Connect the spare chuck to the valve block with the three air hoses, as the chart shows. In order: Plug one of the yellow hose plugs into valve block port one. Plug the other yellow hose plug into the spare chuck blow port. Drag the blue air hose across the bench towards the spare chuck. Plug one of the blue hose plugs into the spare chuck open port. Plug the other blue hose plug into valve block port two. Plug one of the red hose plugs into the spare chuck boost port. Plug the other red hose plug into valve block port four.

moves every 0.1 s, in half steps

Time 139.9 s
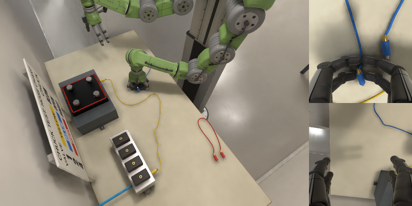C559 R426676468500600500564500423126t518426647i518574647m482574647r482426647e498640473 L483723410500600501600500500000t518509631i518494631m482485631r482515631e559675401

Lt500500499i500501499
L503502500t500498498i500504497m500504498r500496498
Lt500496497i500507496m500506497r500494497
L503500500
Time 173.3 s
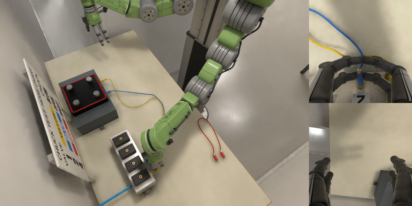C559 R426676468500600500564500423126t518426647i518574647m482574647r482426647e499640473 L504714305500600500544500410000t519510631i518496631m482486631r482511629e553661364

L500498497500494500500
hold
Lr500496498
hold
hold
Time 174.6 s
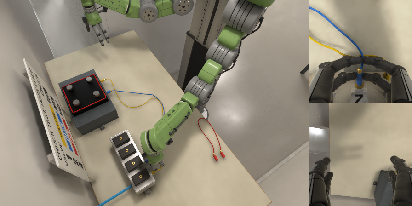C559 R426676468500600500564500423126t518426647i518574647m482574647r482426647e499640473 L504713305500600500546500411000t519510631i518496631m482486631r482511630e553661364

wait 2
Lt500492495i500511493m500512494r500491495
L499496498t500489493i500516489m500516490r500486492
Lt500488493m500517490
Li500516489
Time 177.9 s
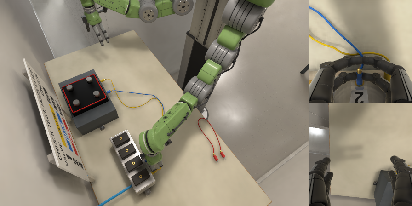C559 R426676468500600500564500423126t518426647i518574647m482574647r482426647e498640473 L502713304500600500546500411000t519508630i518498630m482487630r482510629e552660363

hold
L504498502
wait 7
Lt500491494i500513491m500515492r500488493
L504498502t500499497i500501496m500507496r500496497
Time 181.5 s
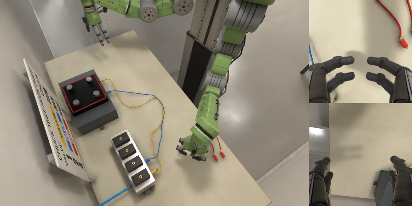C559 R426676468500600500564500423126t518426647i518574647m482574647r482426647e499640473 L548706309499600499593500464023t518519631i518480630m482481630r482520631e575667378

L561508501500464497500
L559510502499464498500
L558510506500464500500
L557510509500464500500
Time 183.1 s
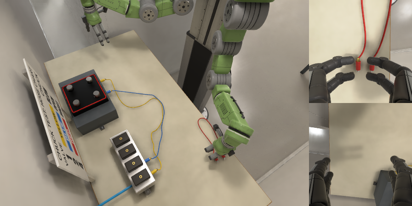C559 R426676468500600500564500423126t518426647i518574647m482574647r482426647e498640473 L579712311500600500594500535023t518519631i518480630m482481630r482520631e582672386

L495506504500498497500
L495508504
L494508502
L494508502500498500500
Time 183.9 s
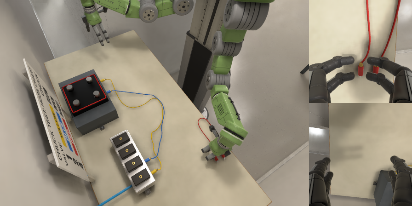C559 R426676468500600500564500423126t518426647i518574647m482574647r482426647e498640473 L577717312501600500593499536023t518519631i518480630m482481630r482520631e581673387

L500510503
L501510502
L500510500
L500510500
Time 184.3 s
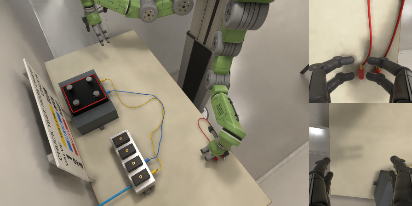C559 R426676468500600500564500423126t518426647i518574647m482574647r482426647e498640473 L577719312501600500593499537023t518519631i518480630m482481630r482520631e581674387

L497510500
L494508500498502501500
L492506499498504501500
L492502499500506500500
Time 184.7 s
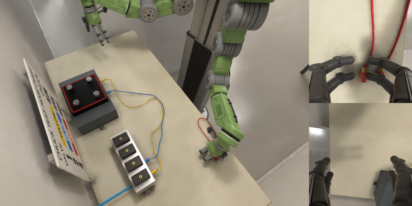C559 R426676468500600500564500423126t518426647i518574647m482574647r482426647e498640473 L575721311501600500594499535023t518519631i518480630m482481630r482520631e581674387

L492500499500508500500
L489500499500510500500
L489500499500510500500
L490500501500510500500
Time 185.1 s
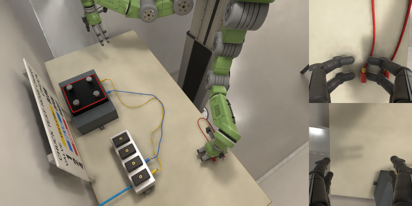C559 R426676468500600500564500423126t518426647i518574647m482574647r482426647e498640473 L573721311501600500596499529023t518519631i518480630m482481630r482520631e581674387

L490500501501510502500
L490500501501510502500
L490500501500510500500
L490500501500510500500r500500499
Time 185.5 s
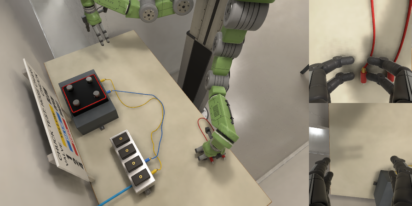C559 R426676468500600500564500423126t518426647i518574647m482574647r482426647e498640473 L570721311501600500598499521023t518519631i518480630m482481630r482520631e580674386

L490500501500512500500
L490500501498512501500
L492500499498508501500
L497500500
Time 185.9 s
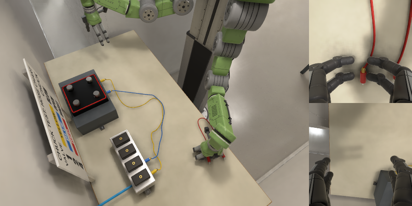C559 R426676468500600500564500423126t518426647i518574647m482574647r482426647e498640473 L568721311501600500599499514023t518519631i518480630m482481630r482520630e580674386

hold
Lr500500501
hold
L503498500500502500500
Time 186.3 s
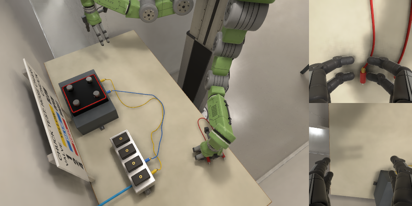C559 R426676468500600500564500423126t518426647i518574647m482574647r482426647e498640473 L568722311501600500599499514023t518519631i518480630m482481630r482520631e580674386

L504498502501506502500
L506498500501510502500
L507498502500512500500
L508498501500514500500
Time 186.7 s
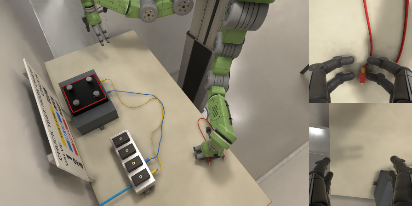C559 R426676468500600500564500423126t518426647i518574647m482574647r482426647e498640473 L569721311501600500600499507023t518519631i518480630m482481630r482520631e580674386

L508500501500516500500
L507500502500514500500
L505502503500510500500
L503504503
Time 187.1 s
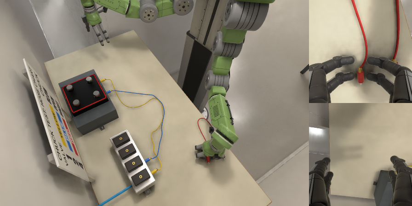C559 R426676468500600500564500423126t518426647i518574647m482574647r482426647e498640473 L570721310500600500600500497023t518519631i518480630m482481630r482520631e580674386

L501506502
L501506502
L501504502
L501504502
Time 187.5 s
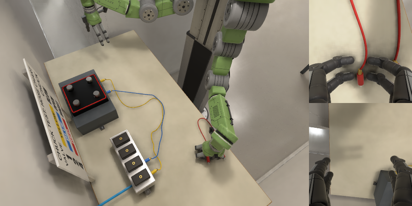C559 R426676468500600500564500423126t518426647i518574647m482574647r482426647e498640473 L570723311501600500600499497023t518519631i518480630m482481630r482520631e580674386

hold
L501498502
hold
hold
hold
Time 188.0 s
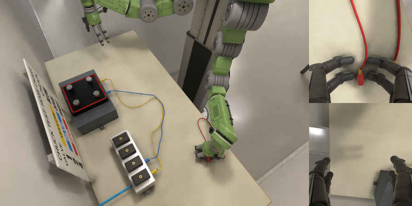C559 R426676468500600500564500423126t518426647i518574647m482574647r482426647e498640473 L570723311501600500600499497023t518519631i518480630m482481630r482520631e580674386

hold
L501500502
Lt500498500i500502500m500502500r500498500
Lt500495500i500505500m500505500r500495500
Lr500495500
Lt500496500i500505500m500505500r500495500
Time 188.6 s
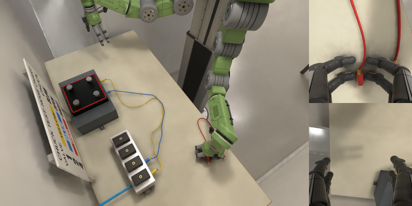C559 R426676468500600500564500423126t518426647i518574647m482574647r482426647e498640473 L570723311501600500600499497016t518515631i518484630m482484630r482516631e580674386

Lt500497500i500505500m500505500r500495500
Li500505500m500505500r500495500
Lt500497500i500505500m500499500r500501500
Lt500496500i500505500r500501499
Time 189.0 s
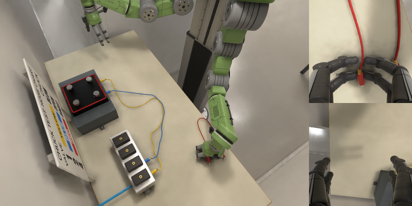C559 R426676468500600500564500423126t518426647i518574647m482574647r482426647e498640473 L570723311501600500600499497008t518513631i518489630m482486631r482514631e580674386

L503502500t500496500i500505500m500499499r500501499
Lt500496500i500505500
Lt500496500i500505500
Lt500496500i500505500
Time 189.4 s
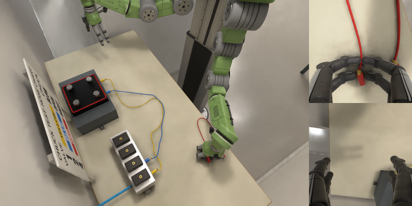C559 R426676468500600500564500423126t518426647i518574647m482574647r482426647e498640473 L570723311501600500600499497000t518509631i518493631m482485630r482515630e580674386

Lt500496499i500506499
Lt500499498i500503498m500503499r500497499
Lt500496497i500506496m500506498r500494498
L501502502i500506496
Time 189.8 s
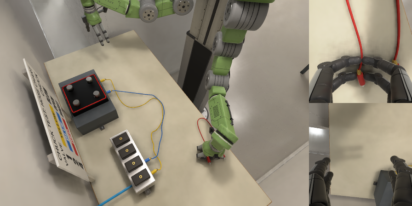C559 R426676468500600500564500423126t518426647i518574647m482574647r482426647e498640473 L570723311501600501600499497000t518509631i518494631m482486630r482514630e580674386

L501500502m500505498r500495498
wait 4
L501502502
hold
hold
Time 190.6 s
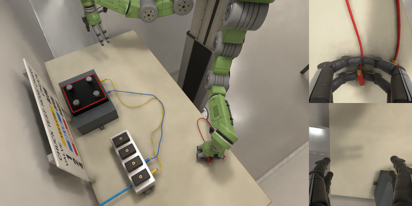C559 R426676468500600500564500423126t518426647i518574647m482574647r482426647e498640473 L570723311501600500600499497000t518509631i518494631m482486630r482513630e580674386

L501494502
L500486503
L500480500
L501480502
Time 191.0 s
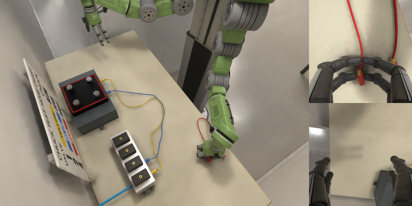C559 R426676468500600500564500423126t518426647i518574647m482574647r482426647e498640473 L570720311501600500600499497000t518509631i518494631m482486630r482513630e580674386

L503480500
L503482500
hold
L501496502
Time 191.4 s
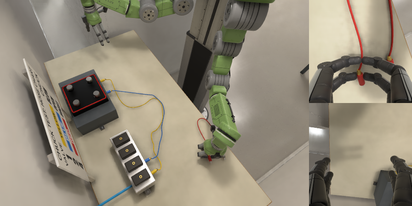C559 R426676468500600500564500423126t518426647i518574647m482574647r482426647e498640473 L570717311500600500600500497000t518509631i518494631m482486630r482513630e580673385

hold
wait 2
L492492494500502500500t500494496i500509495m500508496r500493496
L481482484498506501500t500493495i500511493m500510495r500491495
L468474478498510501500
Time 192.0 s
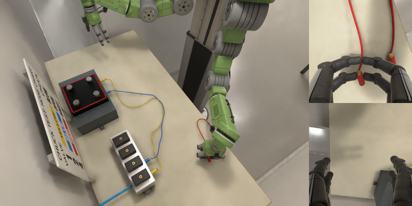C559 R426676468500600500564500423126t518426647i518574647m482574647r482426647e498640473 L568716309500600500600500495000t518509631i518495630m482487630r482513630e580672383

L458470475500514500500r500491495
L448470476500518500500i500510494
L445474479500522500500
L442480484500526500500
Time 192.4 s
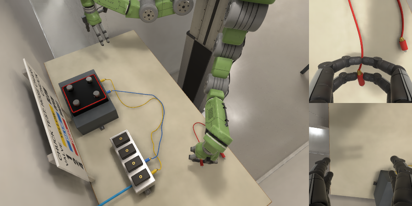C559 R426676468500600500564500423126t518426647i518574647m482574647r482426647e498640473 L557710304501600500598499482000t518508630i518495630m482487630r482512629e576669376

L438484489500528503500
L438486492500528503500
L438488498498530501500
L438492508500530500500
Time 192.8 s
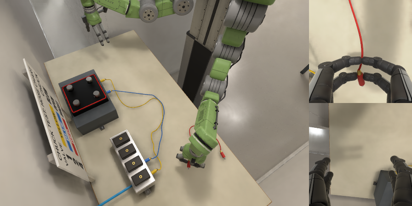C559 R426676468500600500564500423126t518426647i518574647m482574647r482426647e499640473 L543707302500600500592500461000t518508630i518495630m482487630r482512629e571667371

L439494515500532500500
L443494525498532501500
L448494534498530501500
L451494542501528502500
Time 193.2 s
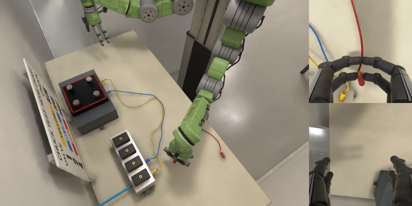C559 R426676468500600500564500423126t518426647i518574647m482574647r482426647e499640473 L530706307501600499580499440000t518508630i518495630m482487630r482512629e567666372

L453496543501528502500
L454496542500526500500
L454496542498524501500
L454496545501522502500
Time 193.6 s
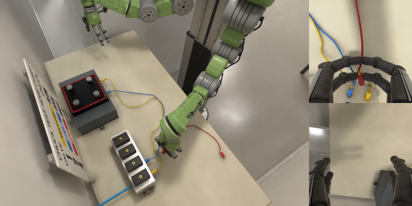C559 R426676468500600500564500423126t518426647i518574647m482574647r482426647e499640473 L520705316501600499567499426000t518508630i518495630m482487630r482512629e564666375

L454498545501520502500
L454498545501518502500
L455498546501516502500
L459500551501514502500
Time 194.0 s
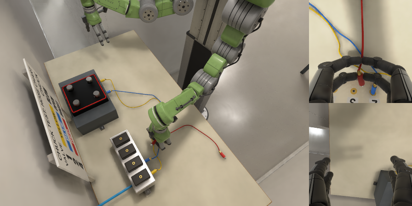C559 R426676468500600500564500423126t518426647i518574647m482574647r482426647e499640473 L509705325500600500556499417000t518508630i518495630m482487630r482512629e562666378

L462502554500512500500
L466502555500510500500
L470502554501510502500
L471502556501508502500
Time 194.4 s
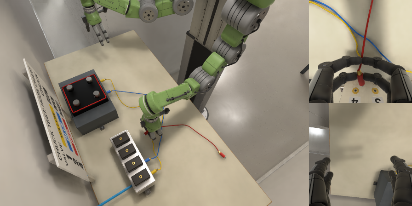C559 R426676468500600500564500423126t518426647i518574647m482574647r482426647e499640473 L501706337500600499549499413000t518508630i518495630m482487630r482512629e560667382

L471502556500508500500
L470502557500508500500
L469500556501506502500
L469500556501506502500
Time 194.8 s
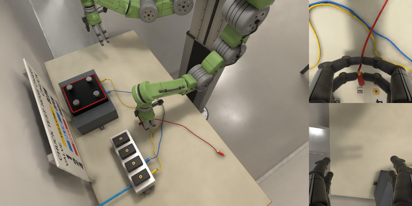C559 R426676468500600500564500423126t518426647i518574647m482574647r482426647e499640473 L494707349501600499544499410000t518508630i518495630m482487630r482512629e559667386

L467502557501506502500
L470504557
L470504557501504502500
L470506557
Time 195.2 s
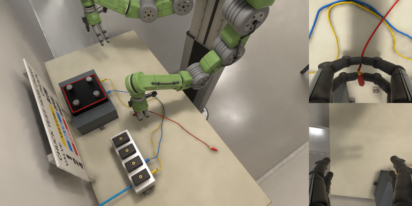C559 R426676468500600500564500423126t518426647i518574647m482574647r482426647e499640473 L487708362500600499541499409000t518508630i518495630m482487630r482512629e556668389

L467508557500504500500
L466506555
L466504553501502502500
L461506547501502502500
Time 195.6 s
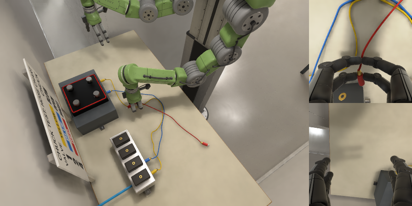C559 R426676468500600500564500423126t518426647i518574647m482574647r482426647e499640473 L479709374501600499539499408000t518508630i518495630m482487630r482512629e552668391

L456508540
L455510530
L462512520
L471508512
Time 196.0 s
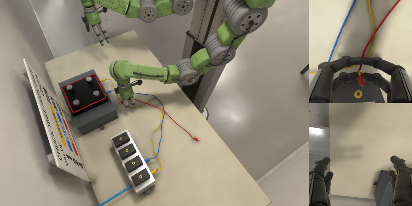C559 R426676468500600500564500423126t518426647i518574647m482574647r482426647e499640473 L469712381501600499538499408000t518508630i518495630m482487630r482512629e544666393

L480504507
hold
L500498500
L503498500
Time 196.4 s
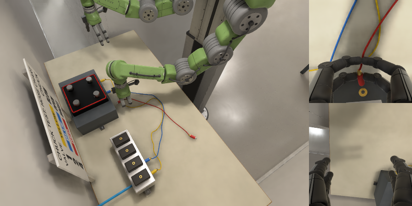C559 R426676468500600500564500423126t518426647i518574647m482574647r482426647e499640473 L466713382500600499538499408000t518508630i518495630m482487630r482512629e542665393

hold
hold
L500502497
L496504495
L493502495
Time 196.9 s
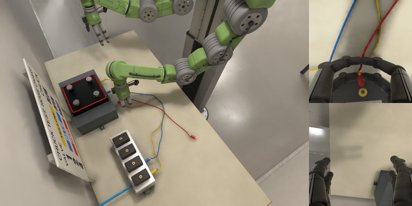C559 R426676468500600500564500423126t518426647i518574647m482574647r482426647e499640473 L465713381500600499538499408000t518508630i518495630m482487630r482512629e541665393

L493500495
L493498495
L493498495
L493498495
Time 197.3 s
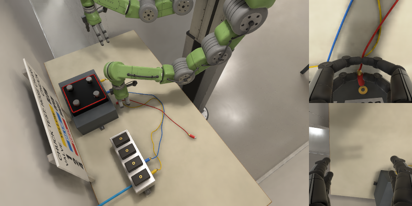C559 R426676468500600500564500423126t518426647i518574647m482574647r482426647e499640473 L463713380500600500538499408000t518508630i518495630m482487630r482512629e539664392

L496500495
L497500497
L497498497
L497498497
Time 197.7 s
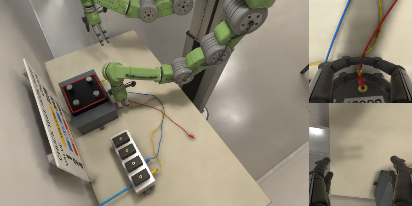C559 R426676468500600500564500423126t518426647i518574647m482574647r482426647e499640473 L462714380500600499538499408000t518508630i518495630m482487630r482512629e538663392

hold
L500500497
L500498497
L499498498
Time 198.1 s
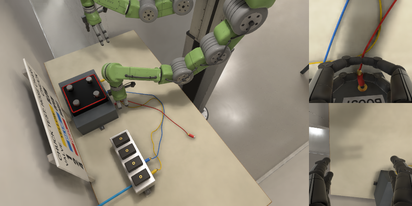C559 R426676468500600500564500423126t518426647i518574647m482574647r482426647e499640473 L461714379500600500538499408000t518508630i518495630m482487630r482512629e537663391

L499498498r500491496
L499498498
L497498497
hold
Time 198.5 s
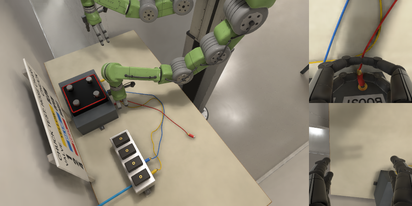C559 R426676468500600500564500423126t518426647i518574647m482574647r482426647e499640473 L461714379500600499539499408000t518508630i518495630m482487630r482512629e537663391

L503498500
hold
hold
hold
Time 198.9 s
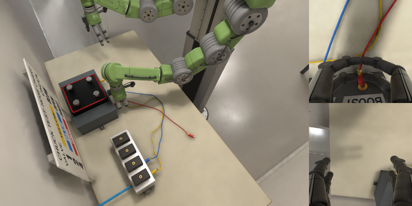C559 R426676468500600500564500423126t518426647i518574647m482574647r482426647e499640473 L461714379500600499539499408000t518508630i518495630m482487630r482512629e537663391

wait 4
Lt500494497i500509495m500508496r500492497
L502498499i500508495m500507496r500493497
L500498497t500495497i500507496m500507497
L500498497500498500500r500494497
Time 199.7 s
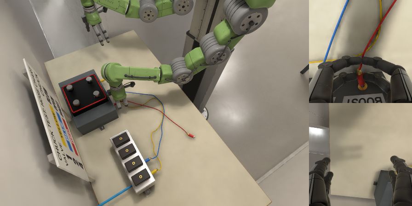C559 R426676468500600500564500423126t518426647i518574647m482574647r482426647e499640473 L461713379500600500539499408000t518508630i518495630m482487630r482512630e537663391

L500498497500494500500m500506497
L500498497500494500500
L500498497500494500500
L502498496500494500500r500495498
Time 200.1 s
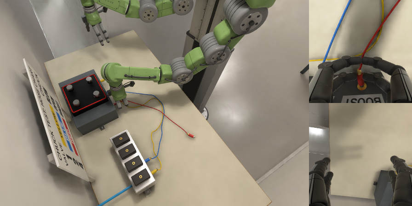C559 R426676468500600500564500423126t518426647i518574647m482574647r482426647e499640473 L461713379500600500543499410000t518508630i518495630m482486630r482512629e537663391

L500498494500494500500t500496498i500506497
L500498494500494500500
L500498494498494501500
hold
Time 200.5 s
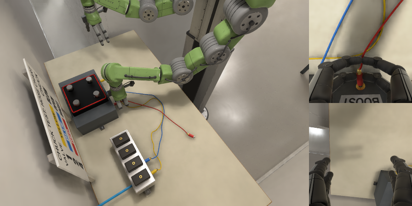C559 R426676468500600500564500423126t518426647i518574647m482574647r482426647e499640473 L461713379500600499546499411000t518509631i518495631m482486630r482511629e537663391

hold
Lt500495497i500507496r500495498
Lt500491494i500513491m500513493r500489494
Lt500487491i500519486m500520488r500483489
Lt500486491r500483489
L502496496m500520488
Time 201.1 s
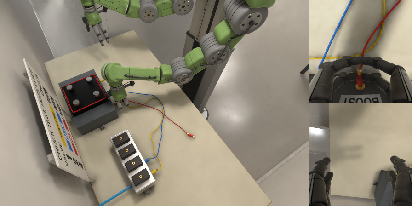C559 R426676468500600500564500423126t518426647i518574647m482574647r482426647e499640473 L461713379500600499546499411000t518508630i518497630m482487630r482510629e537663391

hold
L500498494i500519486r500483489
hold
L498498494
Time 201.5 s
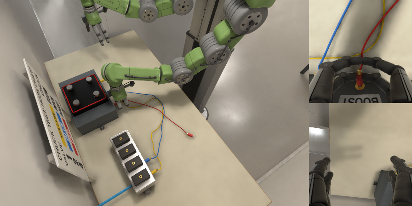C559 R426676468500600500564500423126t518426647i518574647m482574647r482426647e499640473 L461713378500600499546499411000t518507630i518496630m482487630r482510629e537663391

hold
L496496493
L496496493
hold
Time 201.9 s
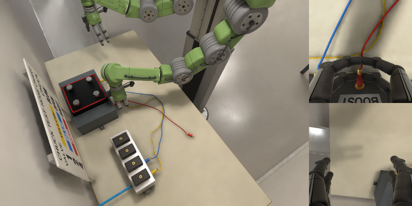C559 R426676468500600500564500423126t518426647i518574647m482574647r482426647e498640473 L461713378500600499546499411000t518507630i518497630m482487630r482510629e536662391

L495498494
L494498492
L494496492
L494496492
